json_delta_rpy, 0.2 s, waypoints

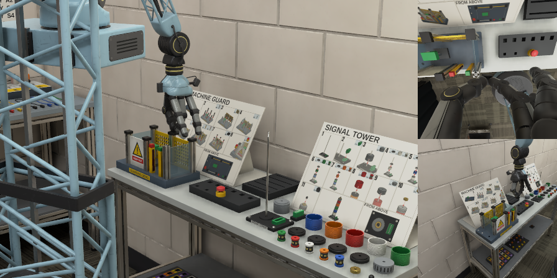R 685 110 228, 0 -1 -100, -46 -89 1, 1, tips 0 -12 176, 30 96 176, 0 13 179, -30 108 170. Camera -1179 -1018 802, 85 45 -28, 47 -88 0

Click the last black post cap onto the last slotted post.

{"arm": {"position": {"x": -3.2, "y": 37.2, "z": 6.8}, "rotation": {"roll": -0.1, "pitch": 0.0, "yaw": 4.7}, "grip": 0.00, "thumb": {"thumb_x": 0.0, "thumb_y": 25.1, "thumb_z": -13.7}, "index": {"index_x": 0.0, "index_y": 0.2, "index_z": -0.1}, "middle": {"middle_x": 0.0, "middle_y": -38.8, "middle_z": -23.9}, "ring": {"ring_x": 0.0, "ring_y": 1.1, "ring_z": -1.1}}}
